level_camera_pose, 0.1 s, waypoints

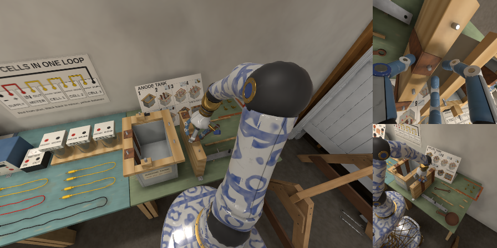R 25 574 440, -35 93 -10, -89 -36 -26, 48, tips 0 -49 147, 20 12 146, -20 12 146. Base. Camera 773, 0 74 67, 100 0 0
R506644360465593490411464474048t500500500i500500500m500500500 B500500500

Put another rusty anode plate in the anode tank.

R506644360465593490411464474041t500499500i495497500m505496500
